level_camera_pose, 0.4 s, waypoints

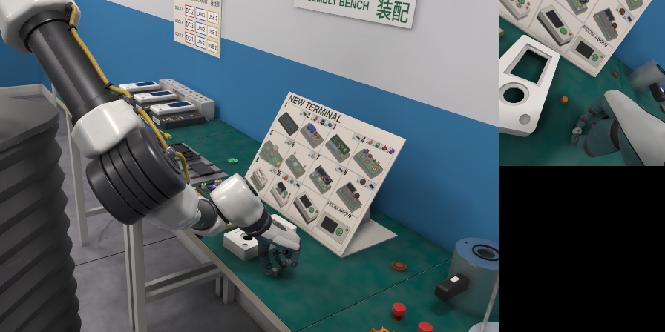R 86 614 846, 0 100 0, 91 0 40, 1, tips 15 35 125, 16 59 126, 6 43 74, -10 40 66, -21 39 60. Base. Camera 625, 2 41 91, 100 -5 0
R522653462500600500591500540001t500500500i500500500m500500500r500500500l500500500 B500500500

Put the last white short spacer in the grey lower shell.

R519646464500600500591500540001t501507498i501495498m500500495r500500496l500501496 B499500500
